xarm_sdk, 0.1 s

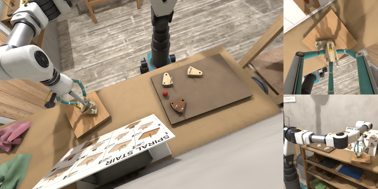R 540 -516 84, -3 -1 -100, -73 -69 3, 41, tips 0 -27 199, 25 14 199, -22 14 199. Base. Camera 828 -222 621, -44 -2 -90, 16 98 -10
arm.set_servo_cartesian([540.5, -516.1, 84.3, 178.4, 0.4, -46.5])
arm.set_gripper_position(201)
arm.move_thumb(0.0, -26.6, 198.7)
arm.move_index(24.8, 14.2, 198.8)
arm.move_middle(-22.2, 13.6, 198.9)
base.move(0.0, 0.0, 0.0)

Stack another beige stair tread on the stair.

arm.set_servo_cartesian([540.5, -515.5, 74.5, 178.4, 0.4, -46.7])
arm.set_gripper_position(128)
arm.move_thumb(1.0, -13.7, 195.7)
arm.move_index(5.5, 0.4, 192.7)
arm.move_middle(-6.5, 5.5, 194.0)
base.move(0.0, 0.1, 0.0)
